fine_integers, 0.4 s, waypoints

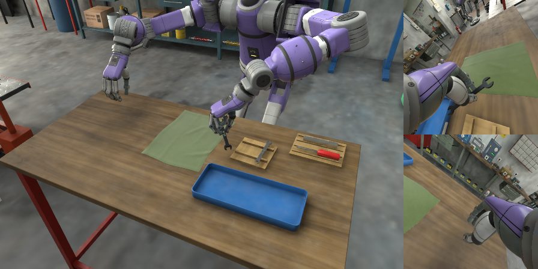R 624 -234 977, 0 0 -100, 99 14 0, 30, tips 15 24 124, 21 70 125, 4 69 125, -12 70 122. L 554 140 914, 0 1 -100, -62 79 1, 7, tips 15 -35 125, 23 -57 125, 6 -56 126, -10 -42 56. Base. Camera 1262 553 1510, -65 -46 -60, -55 84 -4
62404,-23362,97722,-20552,-23748,30,3004,1499,2419,12437,2098,6960,12540,408,6887,12534,-1243,7017,12175,55410,13967,91407,10242,-29697,-89,660,1543,-3503,12463,2349,-5705,12521,600,-5621,12550,-996,-4215,5593,0,0,0

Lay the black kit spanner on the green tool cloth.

62398,-23346,97743,-20551,-23754,17,2990,1511,2388,12443,2095,6966,12538,408,6881,12537,-1246,7012,12178,56670,8052,91385,16823,-26599,-29,0,1551,-4538,12133,2304,-5309,12394,542,-5064,12337,-994,-4218,5585,-13,15,0
